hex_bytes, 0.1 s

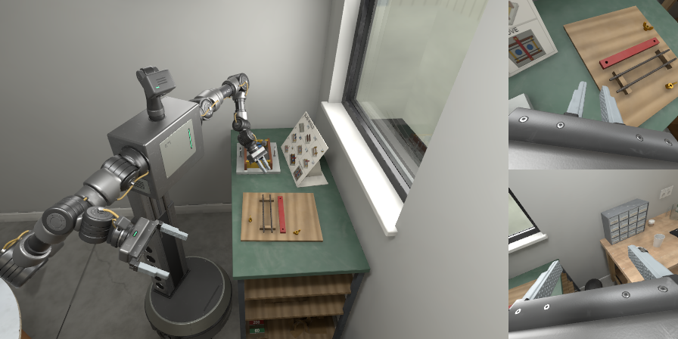R -204 673 497, 93 31 -20, -21 1 -98, 110. L 69 1091 1376, 54 72 -44, -63 0 -78, 24. Base. Camera 1229, 0 62 78, 100 0 0

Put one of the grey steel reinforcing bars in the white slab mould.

8008008008008008000008D28C78CB71C7F88E7C8F800800800
